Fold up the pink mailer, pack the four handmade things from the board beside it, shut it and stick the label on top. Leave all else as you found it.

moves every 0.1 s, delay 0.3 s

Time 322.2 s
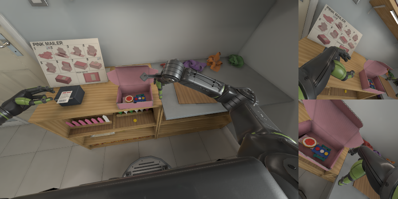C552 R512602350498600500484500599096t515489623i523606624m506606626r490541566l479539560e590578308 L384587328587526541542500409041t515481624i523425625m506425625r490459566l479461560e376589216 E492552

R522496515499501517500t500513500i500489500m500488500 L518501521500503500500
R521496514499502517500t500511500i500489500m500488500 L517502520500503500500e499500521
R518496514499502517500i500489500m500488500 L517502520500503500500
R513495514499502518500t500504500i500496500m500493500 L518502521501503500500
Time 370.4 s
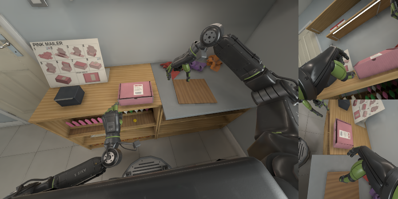C552 R538586355515599493410517541083t515498624i524595625m506596625r490540566l479539560e603563303 L457610322495546589515588455033t515486624i515420626m506457575r490460566l479461560e394612234 E492552

hold
hold
hold
hold
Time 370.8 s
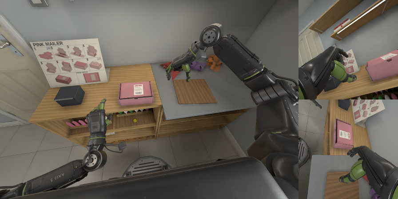C552 R538586355515599492410517541083t515498624i524595625m506596625r490540566l479539560e604563304 L447604319495546589515588455049t515497624i515409626m506457575r490460566l479461560e384603231 E492552

R500499499
hold
hold
hold
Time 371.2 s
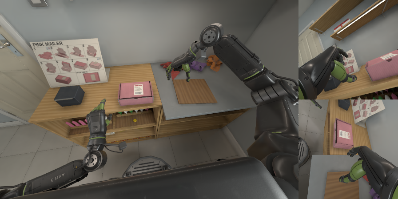C552 R538586355515599492410517541083t515498624i524595625m506596625r490540566l479539560e603563303 L447604319495546589515588456049t515497624i515409626m506457575r490460566l479461560e384603230 E492552

hold
hold
hold
hold
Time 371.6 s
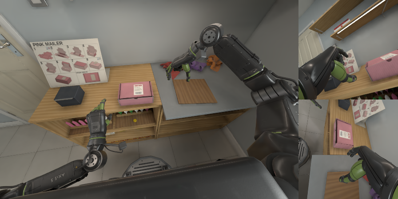C552 R538586355515599492410517541083t515498624i524595625m506596625r490540566l479539560e603563303 L447604319495546589515588456049t515497624i515409626m506457575r490460566l479461560e384603231 E492552

hold
hold
hold
hold
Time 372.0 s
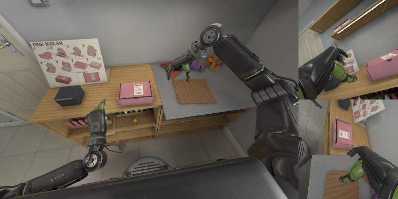C552 R538586355515599492410517541083t515498624i524595625m506596625r490540566l479539560e603563303 L447604319495546589515588456049t515497624i515409626m506457575r490460566l479461560e384603231 E492552

done
